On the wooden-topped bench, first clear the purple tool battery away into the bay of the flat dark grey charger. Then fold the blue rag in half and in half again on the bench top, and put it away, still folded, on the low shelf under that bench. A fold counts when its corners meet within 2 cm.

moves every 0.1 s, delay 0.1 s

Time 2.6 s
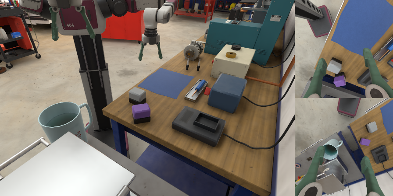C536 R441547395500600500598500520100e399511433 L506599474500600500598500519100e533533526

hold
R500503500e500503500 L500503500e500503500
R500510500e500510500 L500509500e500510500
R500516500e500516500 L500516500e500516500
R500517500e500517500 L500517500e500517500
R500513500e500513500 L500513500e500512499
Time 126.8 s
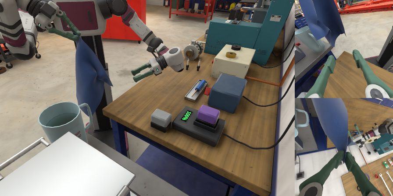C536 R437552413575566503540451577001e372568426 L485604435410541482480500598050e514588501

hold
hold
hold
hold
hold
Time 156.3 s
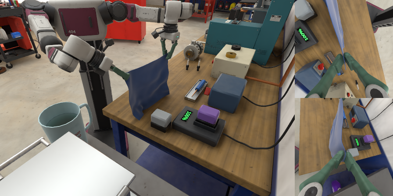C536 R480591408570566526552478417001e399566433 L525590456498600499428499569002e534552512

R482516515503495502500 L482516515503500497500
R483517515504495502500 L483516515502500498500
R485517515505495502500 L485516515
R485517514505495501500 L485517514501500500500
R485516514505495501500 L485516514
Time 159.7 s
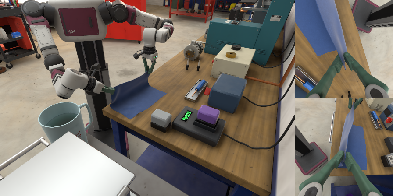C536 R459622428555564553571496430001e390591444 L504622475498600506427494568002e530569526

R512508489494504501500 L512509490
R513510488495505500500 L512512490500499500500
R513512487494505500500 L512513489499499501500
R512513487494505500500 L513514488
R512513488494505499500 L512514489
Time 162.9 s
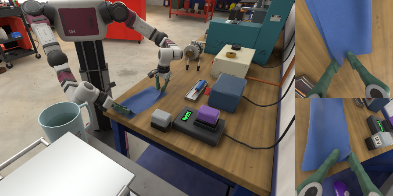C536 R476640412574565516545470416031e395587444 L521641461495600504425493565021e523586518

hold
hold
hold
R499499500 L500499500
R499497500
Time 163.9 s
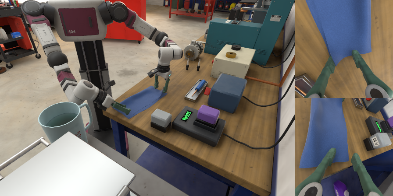C536 R476637412574565517545471416045e394588444 L521639461495600504425493565045e523585518

R497481499501497502500 L502481501
R496480498502497499500 L502479501
R496480499504498496500 L502480500
R497483499504498495500 L502483500
R498487499503498496500 L502487500
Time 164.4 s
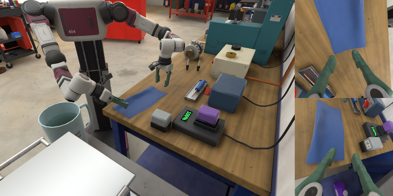C536 R474627411573565522549474417045e393587442 L522629461495600504425493565045e527577518

R499493500
L500499500
hold
hold
R500499500 L500499500
R499493500e500494500 L500494500e500494500
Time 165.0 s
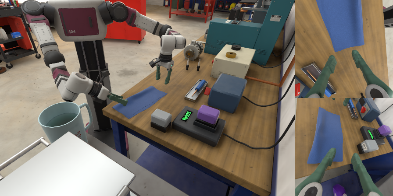C536 R474623411575562525549474417045e392586441 L523626461495600504425493565045e529575518

R499485500e500486500 L500486500e500486500
R500481500e500480500 L499480501e500481500
R500481500e500479500 L499480501e500481500
R500484501e500484500 L500485500e499485500
Re500492500 L500493500
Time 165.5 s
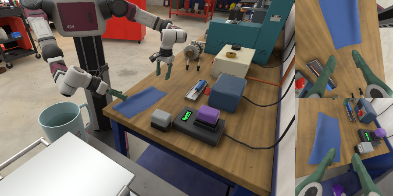C536 R474614411575562525549474417045e392577441 L522617461495600504425493565045e528566518

R500499500
hold
hold
hold
R485497507503497500495 L495504494500494500500
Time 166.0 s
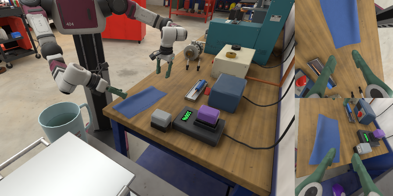C536 R474614411575562525549474417045e392576441 L523616461495600504425493565045e528565518

R471495514505494499500 L491510488499486500500
R465494513504494499500 L488512485499482499500
R464490507503495499500 L487512484499481499500
R466478494500498497500 L486513482499480500500
R468466482495501496500 L485514481499479500500
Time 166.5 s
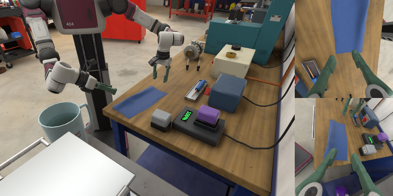C536 R458609415573559534555477420040e382586444 L517622454494600502409494541045e523576511

R469461479493503495500 L483513480499479500500
R468459482493502494500 L480512479499479501500
R465458488492501495500 L478511479500479501500
R464458494490500496500 L477510480500479500500
R463460503490498497500 L476508480500479500500
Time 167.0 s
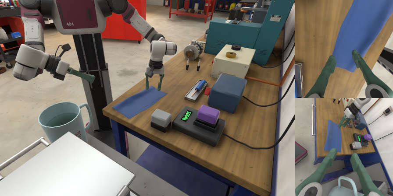C536 R439587406580556522549461423040e367584438 L506629442493600499400493500045e513587500

R461462511490496498500 L475507479500479501500
R460466518489494500500 L474507479500479502500
R462471523488493502500 L472506480501479501500
R467478524490494503500 L470504480501479501500
R474485521493494503500 L469502480500479501500
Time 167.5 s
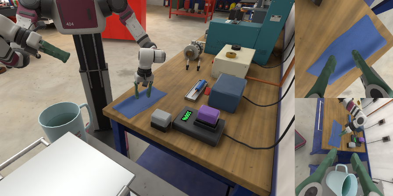C536 R418568414578561516555445437040e350580435 L492633431492600497409492460045e500594489

R485492513496496502500 L470501482501480501500
L472500484501482501500
L476500486501485501500
R501499500 L479499489501488501500
L488499494500493500500
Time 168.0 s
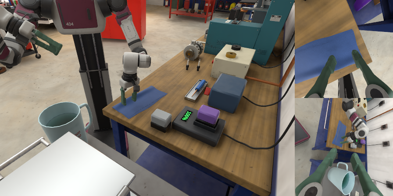C536 R413566419576563516559444442040e347579434 L476634422491600497428491431045e488596480

hold
hold
L500500501
L500502500501500500500
L498511501507500500500
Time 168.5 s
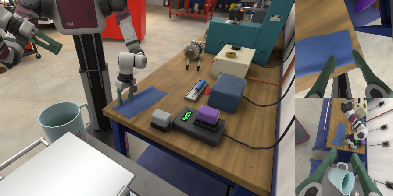C536 R413565419576563516559444443040e347579434 L474634421492600496431492429045e487596480

L496519503511501500500
L497519502508501500500
L499516501
L500511501
L501507501
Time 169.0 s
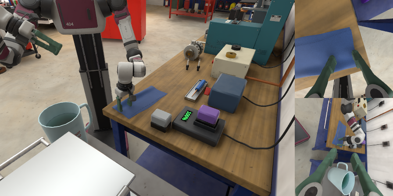C536 R413565419576563516559444442040e347579434 L473642421492599509430500429045e483595476

L500503501500500500500
hold
hold
L501502500
hold
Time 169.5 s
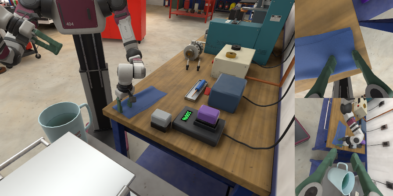C536 R413565419576563516559444443040e347579434 L473643422492599508430500429045e483596477

L501503500
L501504500
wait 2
L502504501501500500493
L503504502501500500490
L504504503501500500490
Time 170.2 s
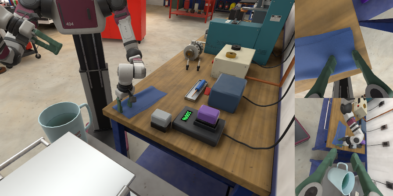C536 R413565419576563516559444443040e347579434 L473643422491599508430499429045e483596477

L504504504501499499490
L504504504501499499490
L504504504501500500490
L505505505501500500490
L504505504501500500490
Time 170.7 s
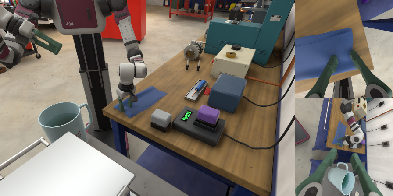C536 R413565419576563516559444443040e347579434 L474644423491599507430499429034e485596479

L504505504501500500490
L504505504501500500490
L505505504501500500490
L504505504501500500490
L503504503501499499493
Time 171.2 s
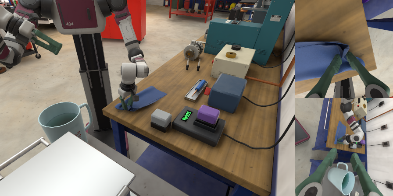C536 R413565419576563516559444443040e347579434 L476644424491599507430499429013e486597480

L502504502501499499495
L501504501501500500500
hold
hold
hold
L504497503499500501500
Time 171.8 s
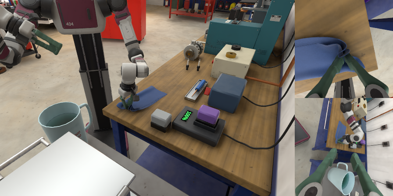C536 R413565419576563516559444443040e347579434 L476644425492599508430500429002e486597480

L506491506497500501500
L507485507496500502495
L508482509496500502500
R500500501 L509480510495499502500
L510479511495499502500
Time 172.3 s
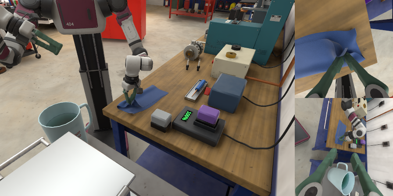C536 R413565419576563516559444443040e347579434 L480636429489599500430492429002e493597487

L512478512495500503500
L513479514496501503500
L514480514497501503500
L514482514497500503500
L513484513497500503500
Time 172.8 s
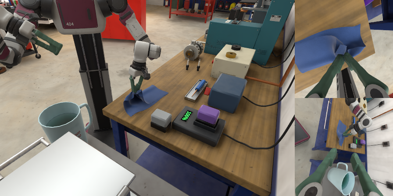C536 R413565419576563516559444442040e347579434 L487625436484598492430483430001e504593494

L511486512498500503500
L510488511498500502500
L509491509
L505495505499501501500
hold
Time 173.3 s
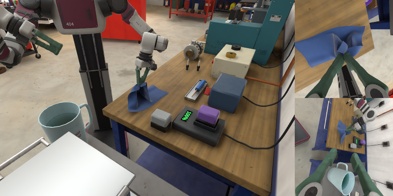C536 R413565419576563516559444442040e347579434 L493618442481597488431478431001e515585503

hold
hold
hold
hold
hold
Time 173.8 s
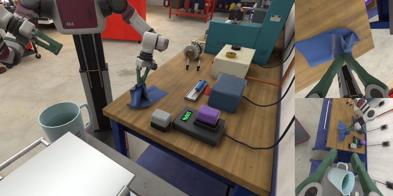C536 R413565419576563516559444443040e347579434 L493619442480597488431478431001e515585503

hold
hold
hold
hold
hold
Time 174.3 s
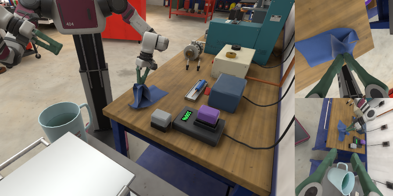C536 R413565419576563516559444443040e347579434 L493618442480597488431478431001e515585503

L500500499
hold
hold
hold
hold
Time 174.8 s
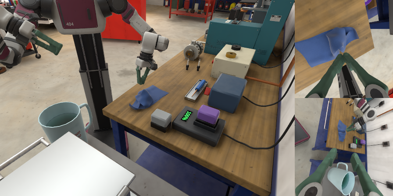C536 R413565419576563516559444442040e347579434 L493618442480597488431478431000e515585503

hold
hold
L495505502500498497540
L490511504499496495540
L486514506499495493540
L484515506499495491540
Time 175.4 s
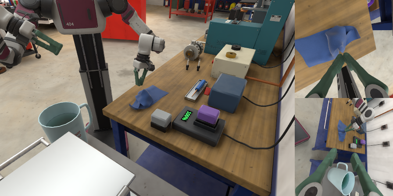C536 R413565419576563516559444442040e347579434 L490622443486598486432480429002e513588504

L485514505499495492540
L488511504499496494536
L494506502
L499502501500499499500
hold
